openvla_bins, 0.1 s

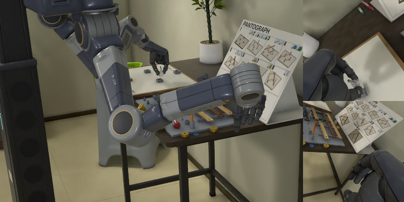R 228 58 1322, -2 80 60, 32 -56 76, 20, tips 15 30 124, 21 64 126, 4 64 125, -12 65 122, -28 67 109. L 38 -121 2075, 10 94 34, -92 22 -32, 3, tips 16 -34 124, 16 -60 125, 6 -46 63, -10 -43 56, -22 -42 51. Base. Camera 629, -6 -94 -33

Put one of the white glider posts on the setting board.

128 128 128 128 128 128 52 128 128 128 128 128 128 128 128 128 128 128 128 128 128 128 127 131 130 128 128 128 0 128 128 128 128 128 128 128 128 128 128 128 128 128 128 128 128 128 128
